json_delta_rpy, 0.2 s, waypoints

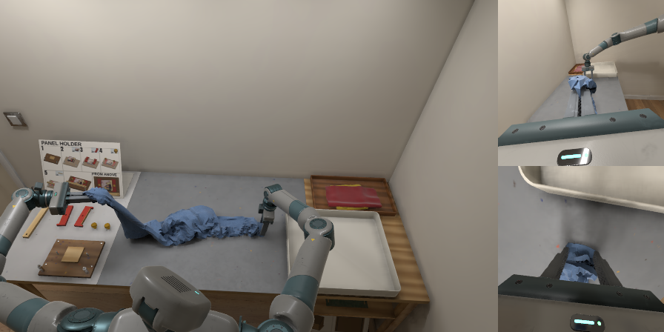R 745 -210 24, -1 14 -99, -100 -2 0, 61. L 618 446 353, 27 -95 -17, -96 -28 0, 3. Base. Camera -176 -174 1349, 71 3 -70, 6 -100 2

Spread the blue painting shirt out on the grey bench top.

{"right": {"position": {"x": 0.2, "y": 0.4, "z": -4.2}, "rotation": {"roll": 0.2, "pitch": -0.2, "yaw": -0.2}}, "left": {"position": {"x": 0.0, "y": 0.4, "z": 0.0}, "rotation": {"roll": 0.0, "pitch": 0.0, "yaw": 0.3}, "grip": 0.01}, "base": {"forward": -0.1, "left": 0.7, "turn_left": 0.0}}
